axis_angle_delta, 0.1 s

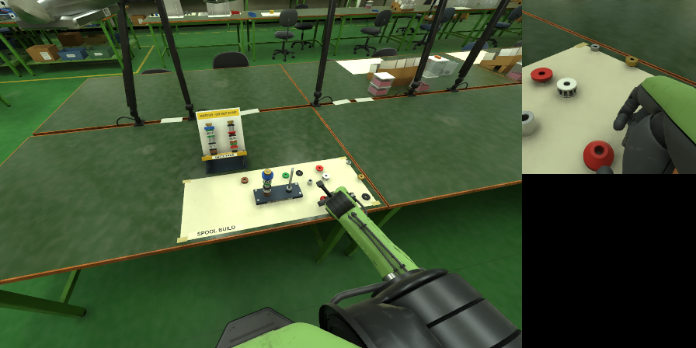R 461 -417 25, 43 11 -90, 23 -97 0, 28, tips 16 17 106, 16 76 108, 6 43 74, -10 40 66. Base. Head -18 48. Camera 124 -25 663, 64 -21 -74, -31 -95 0

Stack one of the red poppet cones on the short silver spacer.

position: 0.0 0.0 0.0; gripper: 2.8; thumb: 0.0 0.0 0.0; index: 0.0 0.0 0.0; middle: 0.0 0.0 0.0; ring: 0.0 0.0 -0.1
base: 0.0 0.0 0.0
head: 0.1 -0.1
